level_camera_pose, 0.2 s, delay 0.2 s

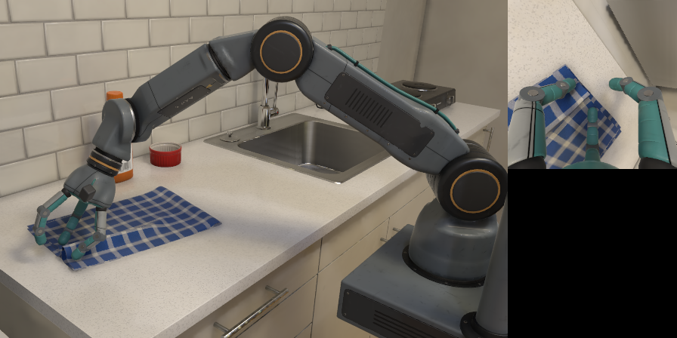R -327 468 800, -42 84 -35, -87 -27 41, 58, tips 0 -37 147, 32 18 147, -32 19 147. Camera 1412, 2 36 93, 100 -5 0
R418617450458584465413473541058t500500500i500500500m500500500

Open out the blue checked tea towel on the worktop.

R418620450458584466413473541056t500501500i498499500m502498499
